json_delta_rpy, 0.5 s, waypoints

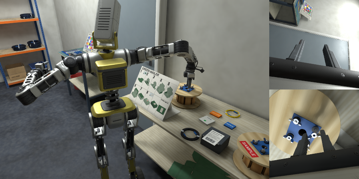R -15 -606 967, 0 0 -100, -92 39 0, 33. L 419 394 1129, 91 -41 0, 0 0 100, 50. Base. Camera -1119 223 1620, 84 -29 -46, -34 -94 -2

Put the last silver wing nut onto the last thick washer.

{"right": {"position": {"x": -2.1, "y": 1.3, "z": -4.7}, "rotation": {"roll": 0.0, "pitch": 0.0, "yaw": 1.0}, "grip": 0.00}, "left": {"position": {"x": -0.1, "y": -0.1, "z": -0.2}}}
